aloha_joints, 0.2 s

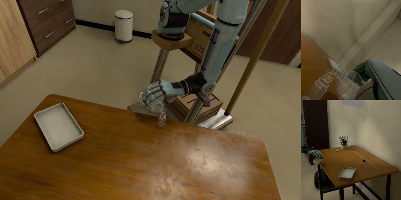R joints -73 49 2 133 89 -83 -2, 561 259 60, 67 -21 -71, 71 -13 70, 48, tips 17 14 124, 21 76 125, 3 78 125, -12 80 122, -28 76 109. Torso joints 524. Camera 880 635 576, -45 -55 -71, -83 55 10
[-1.276, 0.847, 0.033, 2.320, 1.546, -1.445, -0.038, 0.50, 0.017, 0.014, 0.124, 0.021, 0.076, 0.125, 0.003, 0.078, 0.125, -0.012, 0.080, 0.122, -0.028, 0.076, 0.109, 0.524]

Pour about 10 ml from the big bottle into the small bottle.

[-1.276, 0.844, 0.034, 2.320, 1.547, -1.445, -0.042, 0.35, 0.017, 0.045, 0.117, 0.021, 0.059, 0.122, 0.004, 0.068, 0.123, -0.013, 0.078, 0.121, -0.028, 0.075, 0.109, 0.524]
